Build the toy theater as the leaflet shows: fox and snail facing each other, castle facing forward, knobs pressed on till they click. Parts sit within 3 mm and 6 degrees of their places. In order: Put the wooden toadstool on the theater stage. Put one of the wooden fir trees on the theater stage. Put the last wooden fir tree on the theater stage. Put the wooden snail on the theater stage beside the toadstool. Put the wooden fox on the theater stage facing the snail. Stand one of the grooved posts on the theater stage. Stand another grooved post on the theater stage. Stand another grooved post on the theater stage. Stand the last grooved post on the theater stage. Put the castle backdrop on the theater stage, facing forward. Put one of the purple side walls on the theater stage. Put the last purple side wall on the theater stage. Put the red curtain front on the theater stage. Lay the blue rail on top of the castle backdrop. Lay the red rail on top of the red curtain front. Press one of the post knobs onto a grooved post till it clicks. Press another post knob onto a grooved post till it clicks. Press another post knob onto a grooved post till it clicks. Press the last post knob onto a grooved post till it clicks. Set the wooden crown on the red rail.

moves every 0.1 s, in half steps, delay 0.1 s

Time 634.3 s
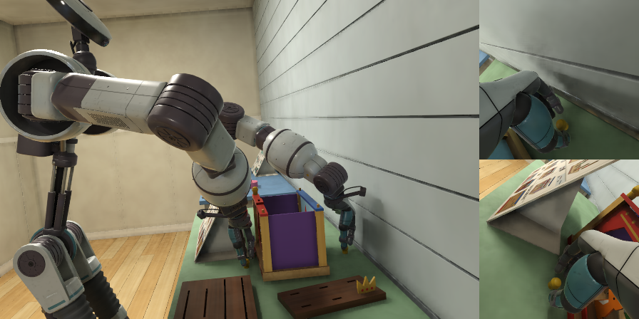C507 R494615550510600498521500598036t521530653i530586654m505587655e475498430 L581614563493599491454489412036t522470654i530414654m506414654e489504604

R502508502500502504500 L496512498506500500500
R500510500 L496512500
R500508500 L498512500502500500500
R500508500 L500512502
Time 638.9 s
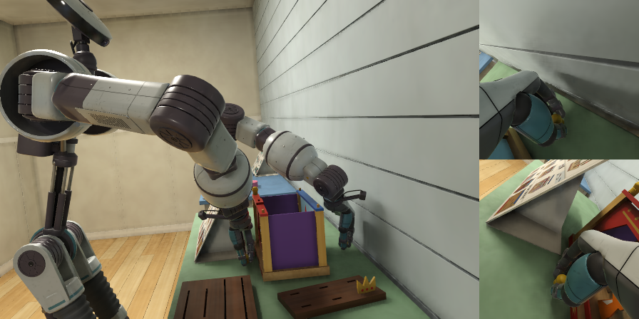C507 R494616550508600498522500598009t522542653i530573654m506570654e475498431 L580615563492600495454492411010t521456653i530425654m506427654e489505602

R494446498 L498444502
R492436496500502500500 L500434500500500500500
R488430492 L500426500498500498500
R486424490500504498500e485452474 L498422502
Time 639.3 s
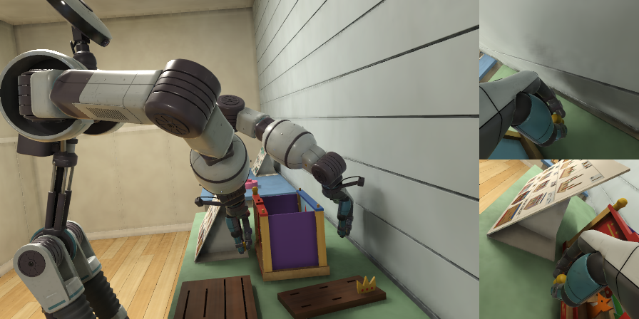C507 R493604550508600498523500597009t522542653i530573654m506570654e474491428 L580603564493600495454492411010t521456653i530425654m506427654e491497607

R488422490 L498422502
R492422490500504502500 L496426504498498500500t501496499i499503499
R498420490500504504500 L490428504
R502422488500506504500 L488424508500496498500m500501499e501440530
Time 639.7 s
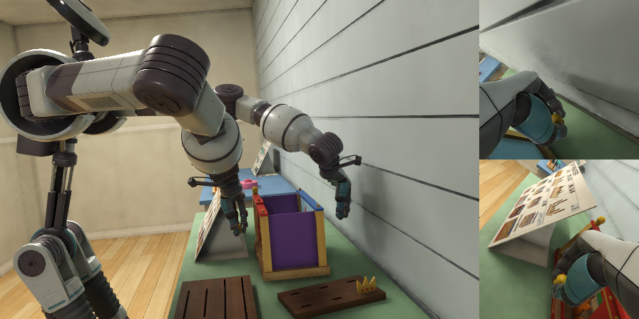C507 R491588547508600499525499597009t522542653i530573654m506570654e471481423 L579588564495600493455492411010t521456653i530425654m506427654e491487614

R502422486500506504500 L484420510502494498500t501495499
R504426482502506504500e480436480 L484420514502492498500i500504499
R509428476502506504500 L484420516502490500500m500501500
R515434468500506504500e465454467 L485424522502488500500
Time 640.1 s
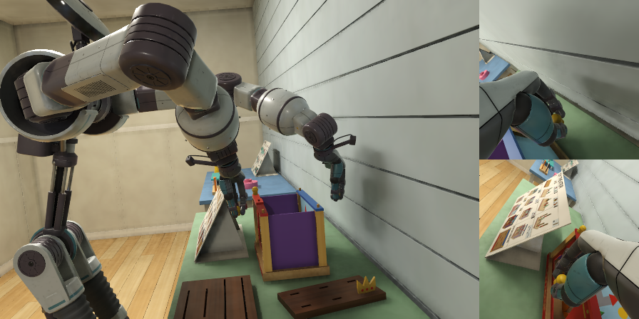C507 R491573544506600500529499596009t522542653i530573654m506570654e467469419 L576572566497600494458493409009t522456653i529425654m506427653e491475620

R525442453500506504500e453474455 L479430529504488500500
R529454443500506504500 L469444535504484500500
R529462439500506504500e445500449 L457460539504478500500
R527468441500506506500 L449480547504476500500
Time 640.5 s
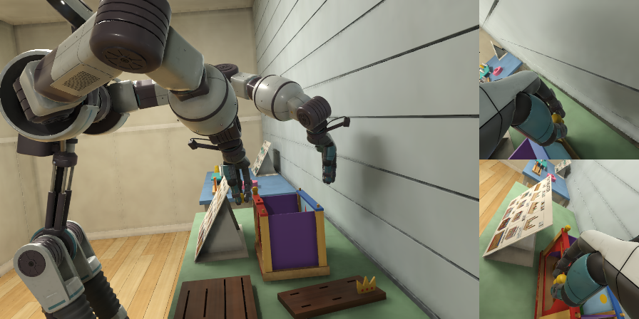C507 R496562535504600500533499594009t522542653i530573654m506570654e458462411 L571559572499600496468496405009t522456653i530425654m506427654e489465627

R525472443500506506500 L445494551504474500500
R531476451 L445500549504476502500
R535484459500504502500 L449498545504478502500
R539492469500504502500 L455496537504480502500
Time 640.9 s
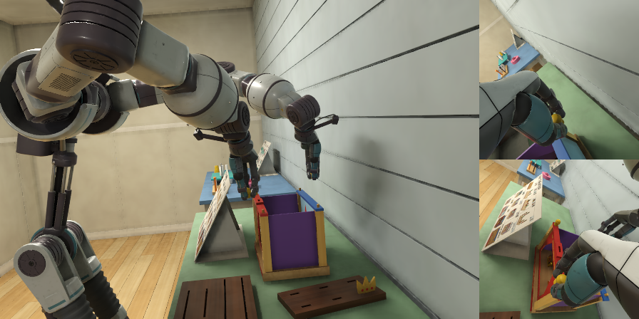C507 R501556524501600500536499593009t522542653i530573654m506570654e449462403 L560557582501600498484498401009t522456653i530425654m506427654e486462636

R539502475 L461500533504482502500
R536508483500502500500 L469512527502486502500
R532512487500502500500 L477524523502492502500
R526512491 L480530514
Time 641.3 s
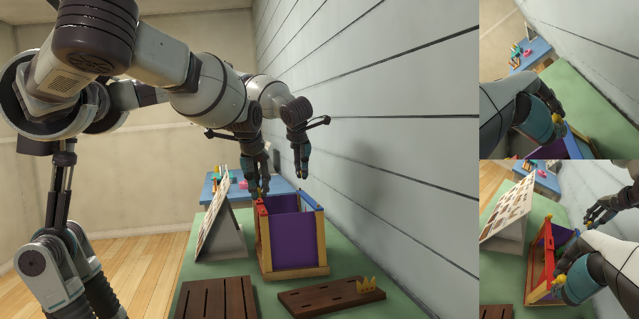C507 R508556519500600501538499593009t522542653i530573654m506570654e447464401 L553557588501600500495500400009t522456653i530425654m506427654e484461642

R522508493 L488528510
R514504496 L492522506
R506502498 L492518504
L494512502
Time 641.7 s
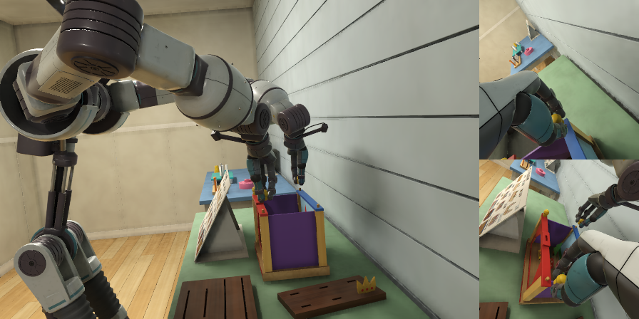C507 R512558518500600501538499592009t522542653i530573654m506570654e449465402 L550563590500600501496501400009t522456653i530425654m506427654e484464644

hold
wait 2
Lt500495499
L500504502
L500506504
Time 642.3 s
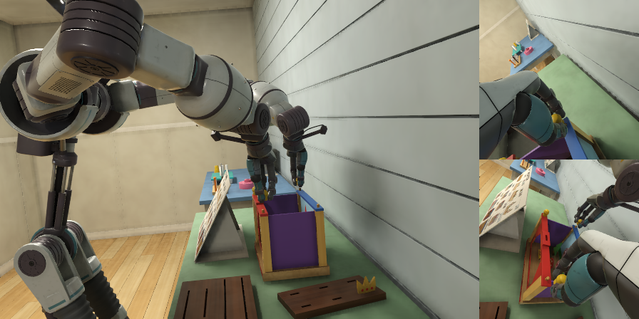C507 R512558518500600501538499592009t522542653i530573654m506570654e449465402 L550564591500600501495501400009t522456653i530425654m506427654e484464644

L502508504
L502508502
L500508500
L500506500
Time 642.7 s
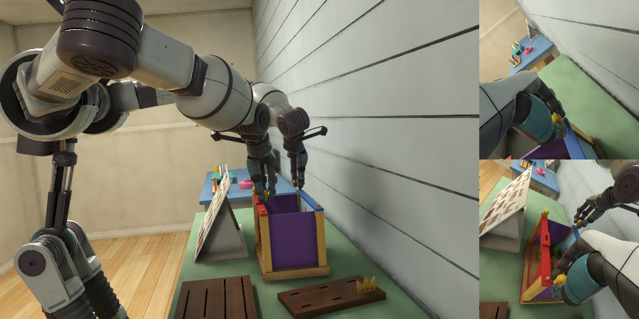C507 R512558518500600501538499592009t522542653i530573654m506570654e449465402 L550565591500600500495500400009t521456653i530425654m506427654e484465644

L500504500
L500504500
L498506498
L500504498
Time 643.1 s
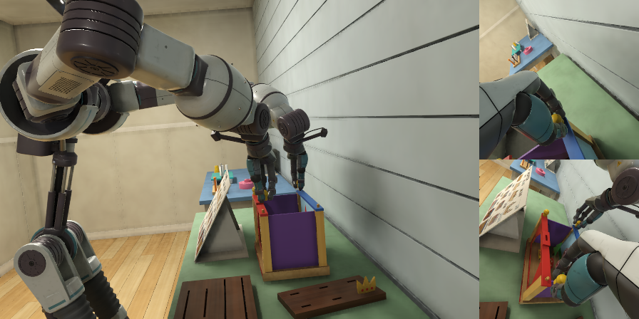C507 R512558518500600501538499592009t522542653i530573654m506570654e449465402 L550566591500600500495500400009t521456653i530425654m506427654e484466644

L500504498
hold
L500504500
L500504500
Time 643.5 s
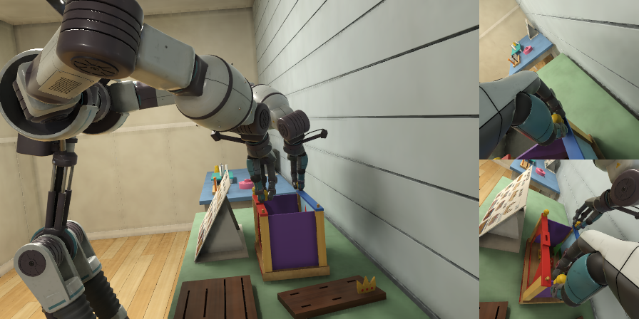C507 R512558518500600501538499592009t522542653i530573654m506570654e449465402 L550567591500600501495501400009t521456653i530425654m506427654e484466644

L500506500
Rt501505499 L500504500
L500504500
L500500500
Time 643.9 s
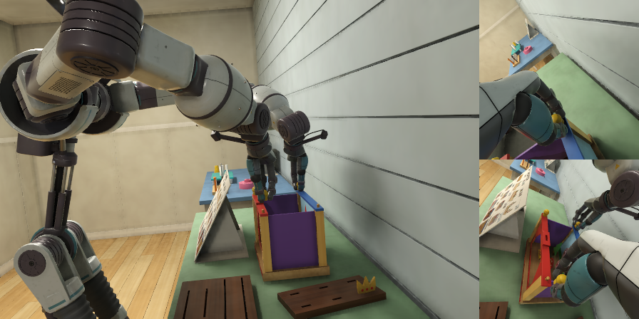C507 R512558518500600501538499592009t522542653i530573654m506570654e449465402 L550568591500600500495500400009t521456653i530425654m506427654e484467644

hold
hold
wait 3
Lt500497499i500502499
Lt500499500i500501500m500501500
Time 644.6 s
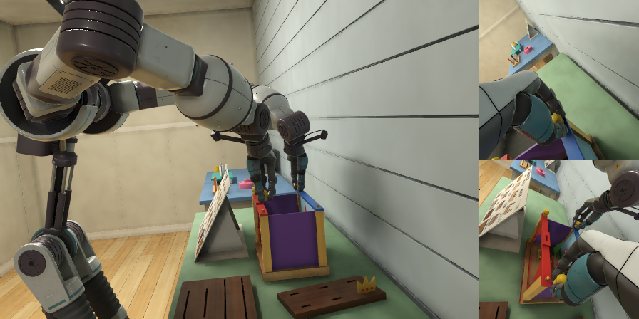C507 R512558518500600501538499592009t522542653i530573654m506570654e449465402 L550568591500600500495500400009t521456653i530425654m506427654e484467644

Lt500501500i500499500m500499500
hold
Lt500501500i500499500m500498500
Lt500501500i500499500
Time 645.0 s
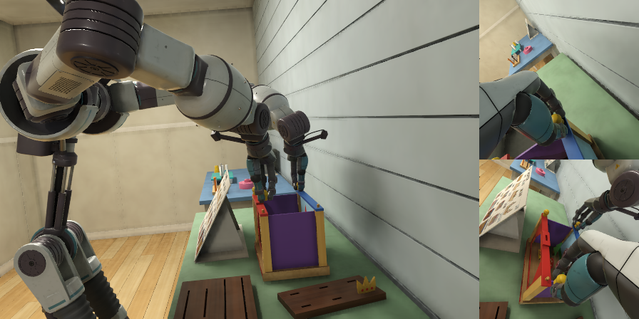C507 R512558518500600501538499592009t522542653i530573654m506570654e449465402 L550568591500600500495500400011t521457653i530424654m506426654e484467644

Lt500505500i500495500m500495500
Lt500511500i500492500m500493500
Lt500512500i500494500
Lt501510500i500498500
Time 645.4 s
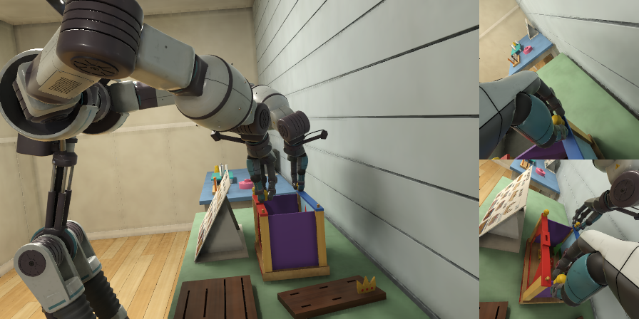C507 R512558518500600501538499592009t522542653i530573654m506570654e449465402 L550568591500600500495500400021t521461653i530419654m506421654e484467644

Lt501502500i500501500
Lt500498500
hold
Lt500497500
hold
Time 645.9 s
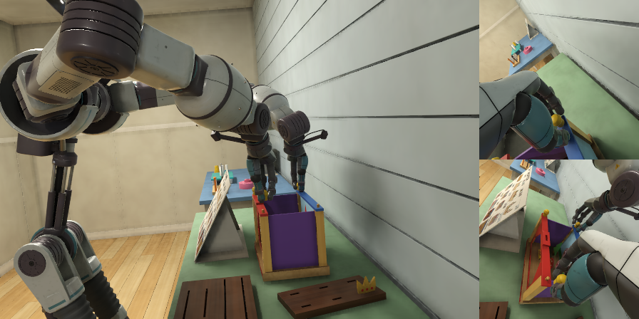C507 R512558518500600501538499592009t522542653i530573654m506570654e449465402 L550568591500600500495500400029t521467653i530418654m506418654e484467644

Lt500499500
hold
hold
L500498500
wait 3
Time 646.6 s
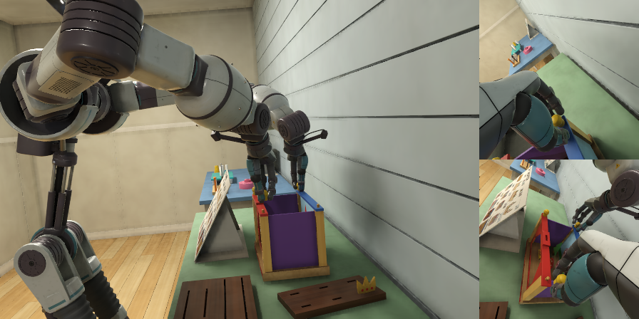C507 R512558518500600501538499592009t522542653i530573654m506570654e449465402 L550567591500600500495500400028t522466653i530418654m506418654e484467644

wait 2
L500498502
L500496504
L500492506
L500488504
L500486502
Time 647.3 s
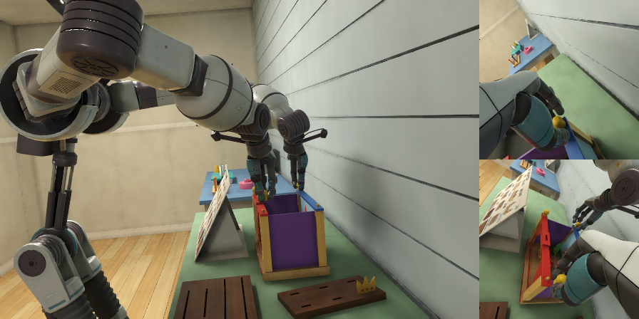C507 R512558518500600501538499592009t522542653i530573654m506570654e449465402 L550566592500600501495501400028t522466653i530418654m506418654e484466644

L500486500
L498486498
L500486498
L500488500
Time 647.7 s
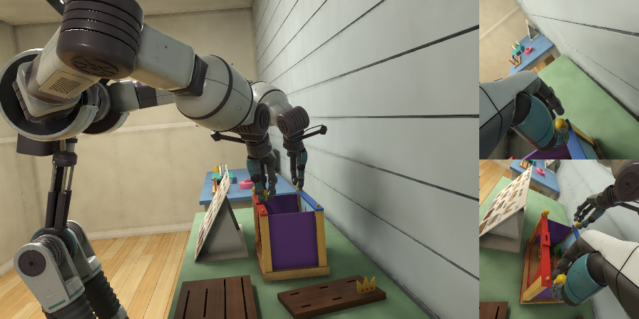C507 R512558518500600501538499592009t522542653i530573654m506570654e449465402 L550563592500600500495500400028t522466653i530418654m506418654e484465645

L500490500
L502490500
L504488500
hold
